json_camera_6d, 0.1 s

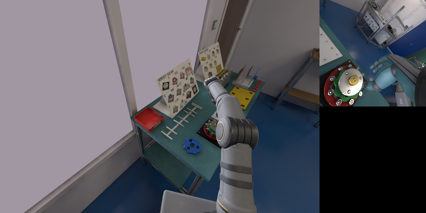R 349 62 705, 0 73 68, 83 38 -41, 39, tips 13 14 104, 18 65 105, 3 65 105. Base. Camera 1483, 0 -73 -68
{"arm": {"position": [0.349, 0.062, 0.705], "rotation": [0.558, -0.565, 0.608, 0.830, 0.381, -0.408], "gripper": 0.039, "thumb": [0.013, 0.014, 0.104], "index": [0.018, 0.065, 0.105], "middle": [0.003, 0.065, 0.105]}, "base": [0.000, 0.000, 0.000]}

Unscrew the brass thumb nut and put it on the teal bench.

{"arm": {"position": [0.350, 0.079, 0.728], "rotation": [0.656, -0.513, 0.553, 0.755, 0.450, -0.478], "gripper": 0.039, "thumb": [0.013, 0.013, 0.104], "index": [0.018, 0.065, 0.105], "middle": [0.003, 0.065, 0.105]}, "base": [0.000, 0.000, 0.000]}
